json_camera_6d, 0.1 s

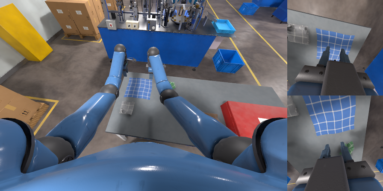R 66 -169 825, 1 50 87, 13 -86 49, 36. L -156 -195 840, 1 51 86, 14 -85 50, 35. Base. Head 0 58. Camera 1616, 0 -53 -85
{"right": {"position": [0.066, -0.169, 0.825], "rotation": [-0.991, -0.109, 0.076, 0.133, -0.861, 0.491], "gripper": 0.036}, "left": {"position": [-0.156, -0.195, 0.840], "rotation": [-0.991, -0.115, 0.074, 0.136, -0.855, 0.500], "gripper": 0.035}, "base": [0.000, 0.000, 0.000], "head": [-0.001, 1.013]}

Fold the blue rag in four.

{"right": {"position": [0.066, -0.164, 0.834], "rotation": [-0.991, -0.109, 0.076, 0.133, -0.861, 0.491], "gripper": 0.036}, "left": {"position": [-0.156, -0.190, 0.848], "rotation": [-0.991, -0.115, 0.074, 0.137, -0.855, 0.500], "gripper": 0.035}, "base": [0.000, 0.000, 0.000], "head": [0.000, 1.013]}
